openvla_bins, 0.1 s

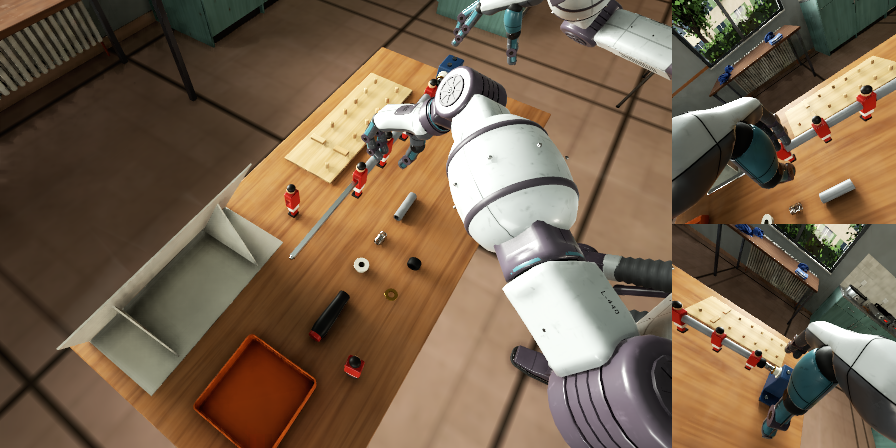R 366 -434 938, -1 54 84, -82 -48 30, 119, tips 21 -14 152, 30 130 154, 6 130 155. L 123 -149 829, -2 53 85, 82 49 -29, 33, tips 22 -31 153, 33 -84 154, 9 -84 154. Camera 1619, 1 -54 -84

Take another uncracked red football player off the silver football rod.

128 128 128 128 128 128 255 128 128 128 128 128 128 128 128 128 116 124 123 127 129 128 70 128 128 128 128 128 128 128 128 128
